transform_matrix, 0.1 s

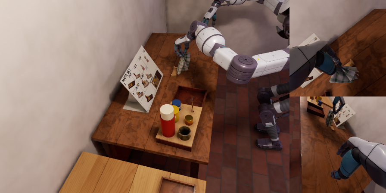R 677 -331 174, 0 0 -100, 64 76 0, 70, tips 21 13 153, 30 103 154, 6 103 154. L 823 131 189, 0 0 -100, -99 13 0, 0, tips 19 -49 153, 30 -63 155, 4 -60 154. Base. Camera 572 1423 1027, 31 -66 -69, -94 -31 -13
right matrix: -0.764 0.645 -0.001 0.677 0.645 0.764 0.003 -0.331 0.002 0.002 -1.000 0.174; gripper: 0.070; thumb: 0.021 0.013 0.153; index: 0.030 0.103 0.154; middle: 0.006 0.103 0.154
left matrix: -0.126 -0.992 -0.002 0.823 -0.992 0.126 -0.003 0.131 0.003 0.002 -1.000 0.189; gripper: 0.000; thumb: 0.019 -0.049 0.153; index: 0.030 -0.063 0.155; middle: 0.004 -0.060 0.154
base: 0.000 0.000 0.000

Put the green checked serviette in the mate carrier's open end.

right matrix: -0.764 0.645 -0.002 0.677 0.645 0.764 0.002 -0.331 0.003 0.001 -1.000 0.173; thumb: 0.021 0.012 0.153
left matrix: -0.109 -0.994 -0.004 0.838 -0.994 0.109 0.005 0.186 -0.005 0.005 -1.000 0.189; thumb: 0.025 -0.077 0.141; index: 0.029 -0.042 0.146; middle: 0.006 -0.051 0.149
